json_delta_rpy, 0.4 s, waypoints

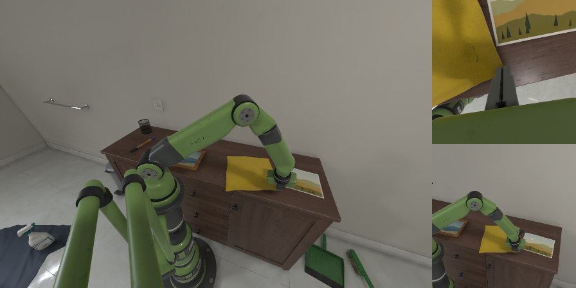R 502 -125 27, 30 14 -94, 71 -69 13, 2. Camera 38 -400 604, 35 74 -57, 90 -43 0

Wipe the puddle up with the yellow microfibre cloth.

{"arm": {"position": {"x": 7.6, "y": -10.6, "z": -24.8}, "rotation": {"roll": -0.1, "pitch": -0.1, "yaw": 0.0}, "grip": 0.01}}
